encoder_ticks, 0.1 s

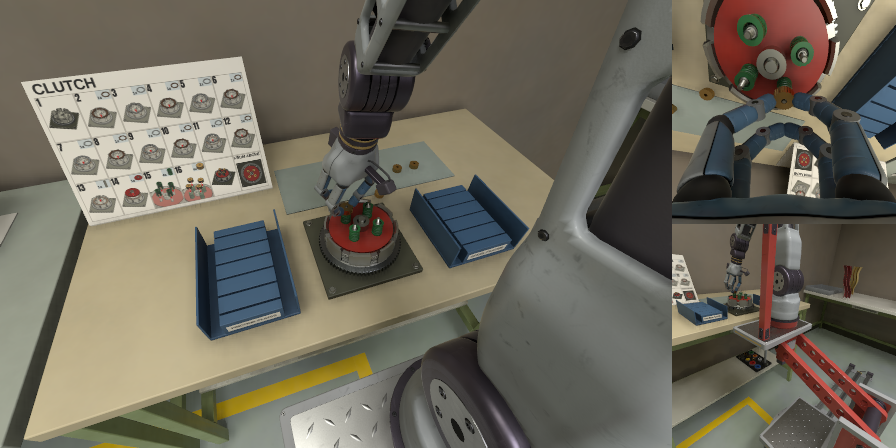R joints 0 6 139 12 24 -121, 670 23 977, 21 8 -97, -37 93 0, 17, tips 18 -16 146, 18 17 146, -18 5 141, -18 -5 141. Torso joints 406. Base. Head -19 49. Camera 287 165 1374, 62 -21 -76, -32 -95 0
2043,2112,3626,2179,2318,668,17,18,-16,146,18,17,146,-18,5,141,-18,-5,141,406,0,0,2048,1832,2607

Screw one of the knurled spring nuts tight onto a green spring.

2015,2107,3630,2036,2305,1050,2,18,19,125,18,-31,112,-18,-28,117,-18,28,116,406,0,0,2048,1832,2607
